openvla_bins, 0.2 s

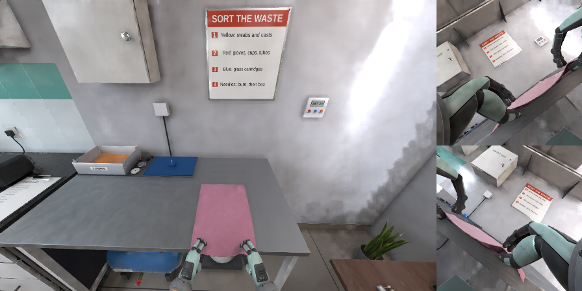R 89 374 520, -29 16 94, -1 -99 16, 10, tips 13 29 103, 18 51 105, 4 53 105. L -52 373 524, 32 17 93, -5 99 -16, 17, tips 13 -24 105, 17 -53 105, 4 -54 105. Base. Head 1 27. Camera 599, 0 -87 -50

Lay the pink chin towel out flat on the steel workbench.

128 130 127 128 128 128 29 128 128 129 128 126 129 128 125 128 128 130 127 128 128 128 32 128 123 128 128 131 128 128 132 128 128 128 128 128 128
